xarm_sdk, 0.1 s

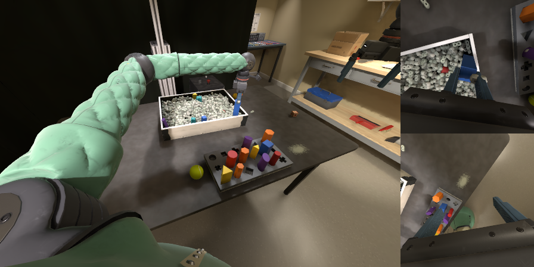R 834 -305 399, 0 0 -100, 0 -100 0, 110. L 902 125 192, 0 0 -100, -98 -21 0, 33. Base. Head 24 42. Camera 142 33 595, 67 30 -68, 41 -91 -1
right.set_servo_cartesian([834.4, -304.6, 398.9, -180.0, 0.1, 0.0])
right.set_gripper_position(850)
left.set_servo_cartesian([901.7, 125.3, 192.0, 180.0, 0.0, -77.6])
left.set_gripper_position(251)
base.move(0.0, 0.0, 0.0)
head.move(24.2, 42.2)

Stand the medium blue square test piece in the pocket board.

right.set_servo_cartesian([834.3, -304.5, 398.9, -180.0, 0.1, 0.0])
left.set_servo_cartesian([885.9, 118.2, 239.8, 179.9, 0.1, -77.8])
left.set_gripper_position(164)
base.move(0.0, 0.1, 0.0)
